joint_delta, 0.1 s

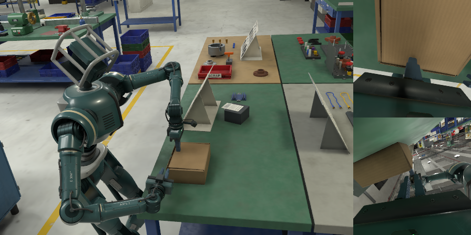R joints 15 49 -39 99 -37 59 -91, 375 -103 90, -2 100 0, -99 -2 14, 13. L joints 100 28 -110 111 -87 72 -99, 395 81 92, 0 0 -100, 1 -100 0, 0. Torso joints 372. Base. Camera 765 -1264 986, -23 86 -46, 97 22 -8

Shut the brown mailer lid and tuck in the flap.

L496499497499496498501500 B500500500
